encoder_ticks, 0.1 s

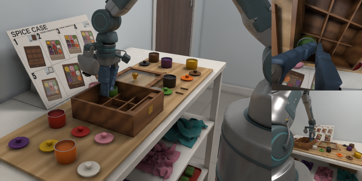R joints -22 33 103 7 42 4, 531 226 860, -1 9 -100, -23 97 9, 4. Torso joints 107. Base. Camera -175 806 1270, 63 -66 -41, -72 -69 0
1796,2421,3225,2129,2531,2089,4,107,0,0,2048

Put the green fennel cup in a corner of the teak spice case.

1796,2424,3227,2129,2527,2089,19,107,0,0,2048
